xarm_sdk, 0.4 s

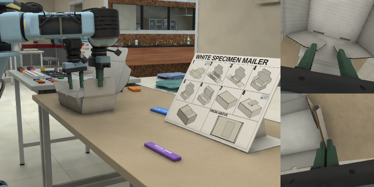R 474 -123 132, 0 0 -100, 1 -100 0, 2. L 476 143 89, 6 1 -100, -100 -2 -7, 45. Base. Camera -138 -1355 331, 54 82 -17, 83 -55 0
right.set_servo_cartesian([473.6, -123.0, 131.6, -180.0, 0.2, 0.7])
right.set_gripper_position(16)
left.set_servo_cartesian([476.2, 143.4, 89.4, -176.3, 0.5, -89.1])
left.set_gripper_position(351)
base.move(0.0, 0.0, 0.0)

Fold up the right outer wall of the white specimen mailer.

right.set_servo_cartesian([474.0, -122.4, 131.7, -179.7, 0.2, 1.0])
right.set_gripper_position(0)
left.set_servo_cartesian([475.4, 141.6, 84.2, -176.6, -0.1, -89.0])
left.set_gripper_position(286)
base.move(0.2, 0.0, 0.0)
